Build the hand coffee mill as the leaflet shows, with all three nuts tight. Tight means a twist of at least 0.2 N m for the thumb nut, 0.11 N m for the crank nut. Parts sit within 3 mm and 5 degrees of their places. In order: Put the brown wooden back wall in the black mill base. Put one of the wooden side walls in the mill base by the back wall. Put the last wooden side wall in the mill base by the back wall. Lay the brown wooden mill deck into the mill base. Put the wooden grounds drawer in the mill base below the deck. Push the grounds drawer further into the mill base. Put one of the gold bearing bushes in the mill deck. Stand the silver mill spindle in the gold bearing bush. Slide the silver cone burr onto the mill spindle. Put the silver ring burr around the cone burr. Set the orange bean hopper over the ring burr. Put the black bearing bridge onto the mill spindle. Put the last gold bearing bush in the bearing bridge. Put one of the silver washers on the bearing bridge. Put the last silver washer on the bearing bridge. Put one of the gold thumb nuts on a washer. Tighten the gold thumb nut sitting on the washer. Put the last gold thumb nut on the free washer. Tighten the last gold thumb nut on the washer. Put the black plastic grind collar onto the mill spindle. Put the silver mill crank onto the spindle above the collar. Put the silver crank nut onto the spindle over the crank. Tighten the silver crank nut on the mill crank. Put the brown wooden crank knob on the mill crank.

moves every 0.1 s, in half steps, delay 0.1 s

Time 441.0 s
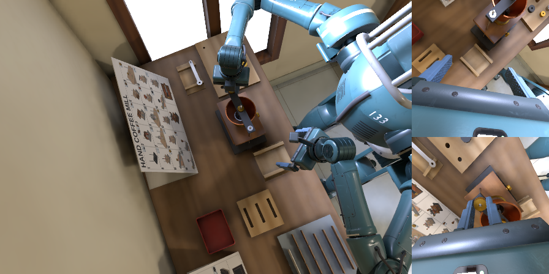C572 R499766376502600500599498488024e518731446 L539755321459587527555500584110e579711232

hold
R500500500500500500500
R500500500500504500500
R500500500500506500500
R502500499500508500500
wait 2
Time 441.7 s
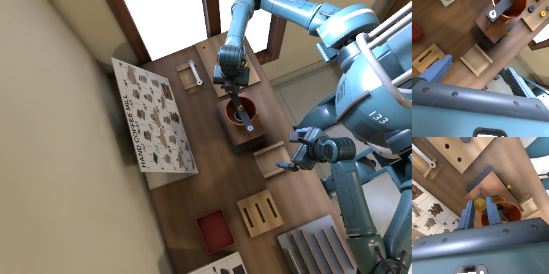C572 R499766376502600500599498485024e518731446 L539755321459587527555500584110e579711232

hold
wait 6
R500500500500504500500
hold
R500500500500506500500
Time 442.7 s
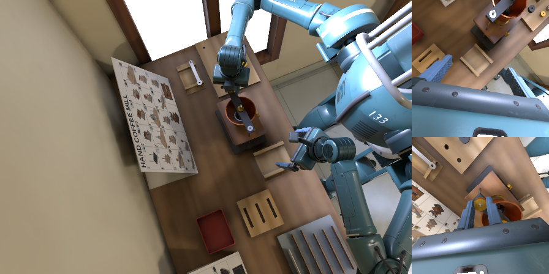C572 R499766376502600500599498484024e517731445 L539755321459587527555500584110e579711232

hold
hold
hold
hold
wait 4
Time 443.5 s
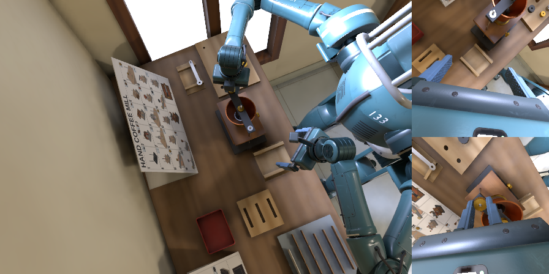C572 R499766376502600500598498482024e518731446 L539755321459587527555500584110e579711232

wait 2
R502500499500504500500
R502500499500508500500
R502500499500510500500
R500500500500510500500
R500500500500508500500
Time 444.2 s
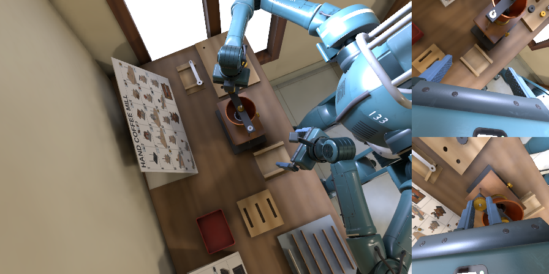C572 R498766376502600500598498479024e517731445 L539756321459587527555500584110e579711232

R500500500500500500500
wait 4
R500500500500502500500
R500500500500506500500
R500500500500508500500
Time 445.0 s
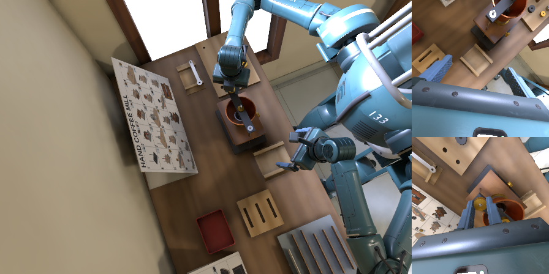C572 R498766376502600500597498477024e517731445 L539755321459587527555500584110e579711232

R500500500500510500500
hold
R500500500500498500500
R500500500500496500500
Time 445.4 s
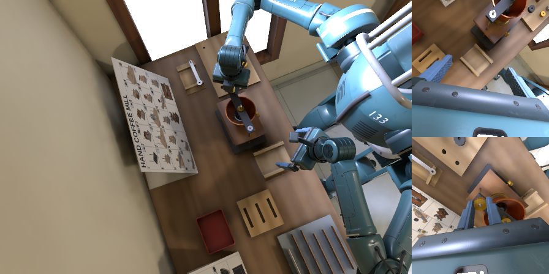C572 R498766376502600500596499473024e517731445 L539755321459587527555500584110e579711232

hold
hold
hold
R500500500500498500514
R500500500500498500512
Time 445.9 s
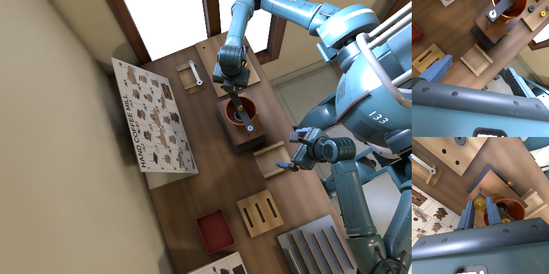C572 R498766376502600500597499474024e517731445 L539755321459587527555500584110e579711232

hold
hold
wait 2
R500496500
R500492500e499488503
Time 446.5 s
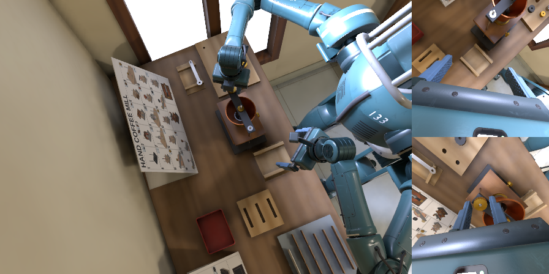C572 R498766376502600500597498475036e517731445 L539755321459587527555500584110e579711232

R500484500e498480501
R499476503e500482500
R503478514e508486514
R507488528
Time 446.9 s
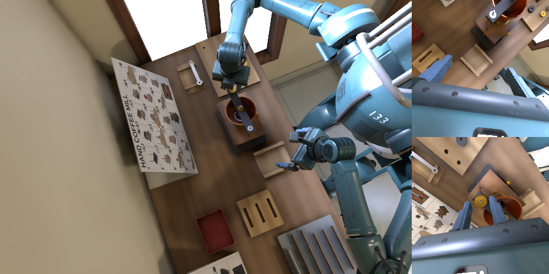C572 R498761376502600500597499475036e517728446 L539755321459587527555500584110e579711232

R510494542500496500500
R513500550500490500504
R517518557500480500500
R517528557500472500500
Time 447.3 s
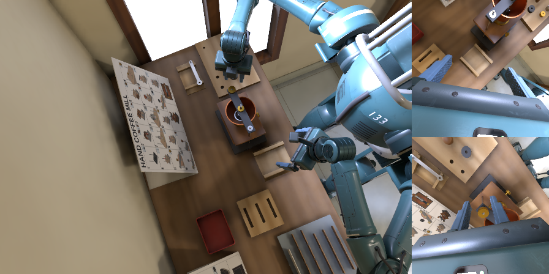C572 R501761386501600500598499480040e523727453 L539755321459587527555500584110e579712232

R518534559500468500500
R516534560500468500500
R515534558500468500500
R516534556499468498500
